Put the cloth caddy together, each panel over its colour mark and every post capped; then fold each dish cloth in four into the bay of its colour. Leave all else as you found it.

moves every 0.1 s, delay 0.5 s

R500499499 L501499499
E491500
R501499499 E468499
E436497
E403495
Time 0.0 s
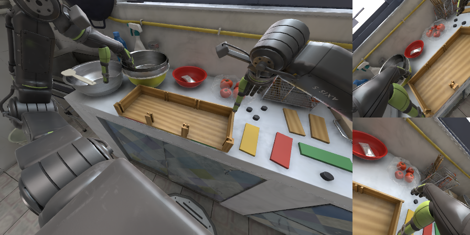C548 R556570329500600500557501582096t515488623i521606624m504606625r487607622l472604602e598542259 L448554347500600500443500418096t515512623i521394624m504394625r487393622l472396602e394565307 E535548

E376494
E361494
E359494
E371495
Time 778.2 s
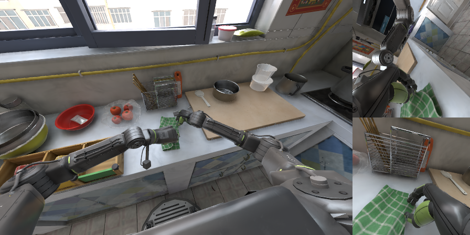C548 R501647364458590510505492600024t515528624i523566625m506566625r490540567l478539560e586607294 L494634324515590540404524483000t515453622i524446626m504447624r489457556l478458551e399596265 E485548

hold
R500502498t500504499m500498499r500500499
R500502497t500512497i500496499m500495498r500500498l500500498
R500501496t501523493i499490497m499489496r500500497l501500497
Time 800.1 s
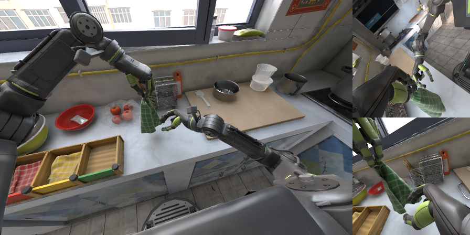C548 R484608329417554487485500599034t515523624i524571625m506571625r490540567l479539559e595609283 L469571334500600500400500495000t515453622i524446626m504447625r489457556l478458551e403553282 E485548

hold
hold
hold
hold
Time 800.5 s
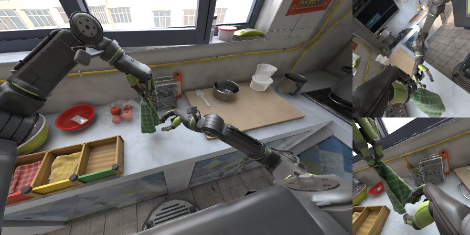C548 R484608329417554487485500599034t515523624i524571625m506571625r490540567l479539559e595609283 L469571334500600500400500495000t515453622i524446626m504447625r489457556l478458551e403553282 E485548

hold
R498499499
R496500499
R494502498
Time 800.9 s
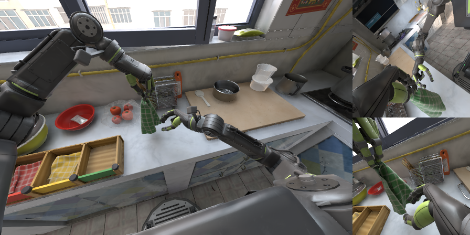C548 R484608329417554487485500599034t515523624i524571625m506571625r490540567l479539559e595609283 L469571334500600500400500495000t515453622i524446626m504447625r489457556l478458551e403553282 E485548

R492503498
R490505498e491505503
R488507497m500499500e489506503
R488508497t500505499i500497499m500497499r500500499e488507501
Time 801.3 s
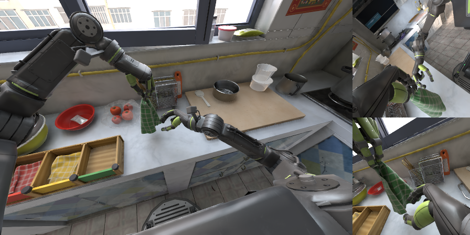C548 R484608329417554487485500599034t515523624i524571625m506571625r490540567l479539559e594610283 L469571334500600500400500495000t515453622i524446626m504447625r489457556l478458551e403553282 E485548

R488507497t500503500i500497500m500497500 L500498498
R489506498t500506499i500497499m500497499
R489506498t500502501i500497501m500498501
R490505498t500501500i500499500m500498500
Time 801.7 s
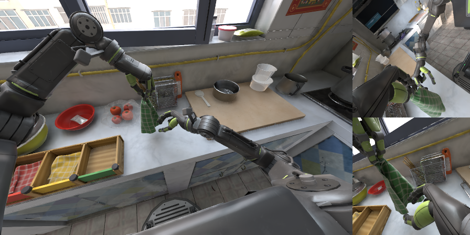C548 R480610329417554487485500599034t515523624i524571625m506571625r490540567l479539559e590612284 L469570334500600500400500495000t515453622i524446626m504447625r489457556l478458551e403553282 E485548

R491504497t500508498i499496499m500495498r500500498l500500498
R494503498t500503499i500498499m500498499r499500500l500499500
R496502499t500498501i500500501m500501501r500500501l500500501
hold
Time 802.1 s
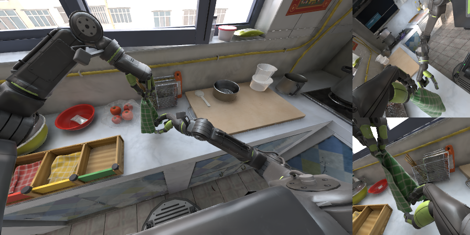C548 R475614328417554487485499599025t515528624i524567625m506567625r490540566l479539559e586615283 L469570334500600500400500495000t515453622i524446626m504447625r489457556l478458551e403553282 E485548

hold
hold
hold
hold
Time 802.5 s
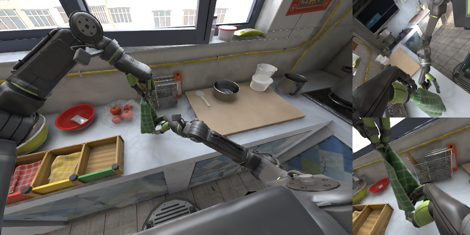C548 R472616328417554487485500599020t515531623i524565625m506565625r490540566l479539559e583617283 L469570334500600500400500495000t515453622i524446626m504447625r489457556l478458551e403553282 E485548

hold
R501499499
hold
hold
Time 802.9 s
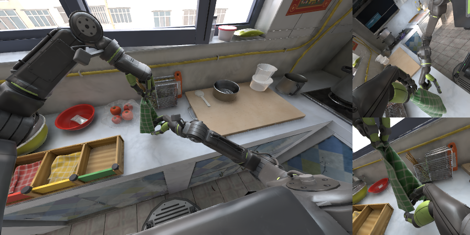C548 R472616328417554487485500599024t515528624i524566626m506566626r490540566l479539560e583617283 L469570334500600500400500495000t515453622i524446626m504447625r489457556l478458551e403553282 E485548

hold
hold
hold
hold
hold
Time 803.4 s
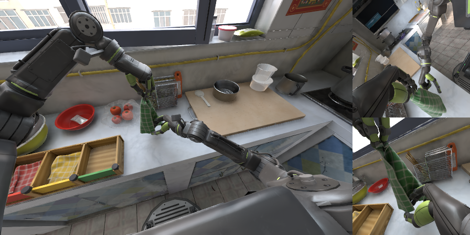C548 R472616328417554487485500599024t515528624i524566626m506566626r490540566l479539560e583617283 L469570334500600500400500495000t515453622i524446626m504447625r489457556l478458551e403553282 E485548

Rt500503499i500497499m500498499
Rt500509498i500494498m500495498r500500498l500500499
Rt500503499i500498499m500498499r500500499l500499500
Rt501507498i499496499m500497499r500500498l500500499
Rt501512496i499494498m500494498r500500497l501500497
Rt501515495i499493498m500493497
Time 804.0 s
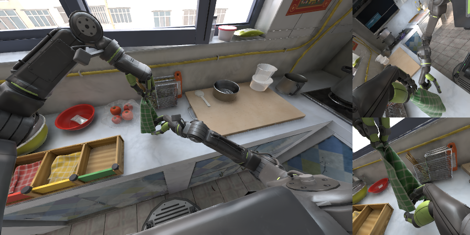C548 R472616328417554487485500599023t515528624i524565626m506566625r490540566l479539560e583617283 L469570334500600500400500495000t515453622i524446626m504447625r489457556l478458551e403553282 E485548

Rt499494503i501503502m500501502r500500502l500500502
Rt499494503i501503502m500502502r500500502l500500502
Rt500502500i500498500m500498500r500501499l500501499
Rt500495502i500502501m500502501r500500501l500500501
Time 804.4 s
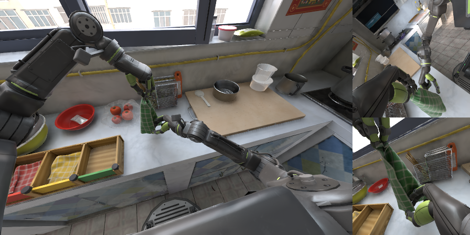C548 R472616328417554487485500599008t516538622i523559624m506561624r490540564l479539558e583617283 L469570334500600500400500495000t515453622i524446626m504447625r489457556l478458551e403553282 E485548

Rt500497501i500501500m500501501
Rt500502500i500499500m500499500r500500501l500500501
Rt500502500i500499500m500499500r500500501l501500500
Rt501508498i499496499m500496499r500500499l500500498
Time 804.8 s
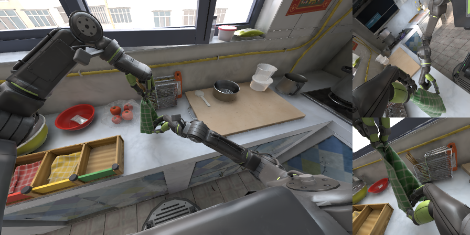C548 R472616328417554487485500599006t515538623i523559625m506559624r490540564l479539558e583617283 L469570334500600500400500495000t515453622i524446626m504447625r489457556l478458551e403553282 E485548

Rt500497501i500499501m500499501r500500501l500500501
Rt500503499i500498499m500498499r499500500l500500501
Rt499499502i501498501m500497501r500500501
Ri501496500m500496500
